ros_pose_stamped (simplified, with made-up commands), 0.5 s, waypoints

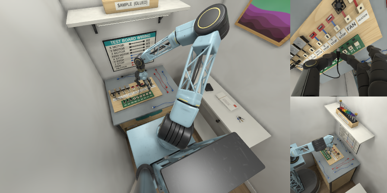R 595 -18 142, -8 4 -100, -64 -77 2, 9, tips 0 -18 175, 30 94 177, 0 14 177, -30 94 176. Base. Camera 5 178 900, 50 -20 -84, -37 -93 0
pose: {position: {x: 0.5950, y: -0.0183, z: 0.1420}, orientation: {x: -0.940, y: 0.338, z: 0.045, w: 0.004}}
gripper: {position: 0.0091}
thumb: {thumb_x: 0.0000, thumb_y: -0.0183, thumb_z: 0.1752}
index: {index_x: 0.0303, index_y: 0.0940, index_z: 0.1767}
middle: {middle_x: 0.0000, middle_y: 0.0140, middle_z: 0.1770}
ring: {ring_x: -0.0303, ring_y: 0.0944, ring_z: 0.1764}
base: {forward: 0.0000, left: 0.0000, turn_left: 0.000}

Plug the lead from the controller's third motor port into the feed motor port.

pose: {position: {x: 0.6136, y: 0.0015, z: 0.1384}, orientation: {x: -0.964, y: 0.247, z: 0.095, w: 0.006}}
gripper: {position: 0.0000}
thumb: {thumb_x: 0.0000, thumb_y: -0.0123, thumb_z: 0.1728}
index: {index_x: 0.0303, index_y: 0.0947, index_z: 0.1767}
middle: {middle_x: 0.0000, middle_y: 0.0039, middle_z: 0.1728}
ring: {ring_x: -0.0303, ring_y: 0.0946, ring_z: 0.1766}
base: {forward: 0.0001, left: 0.0000, turn_left: 0.000}
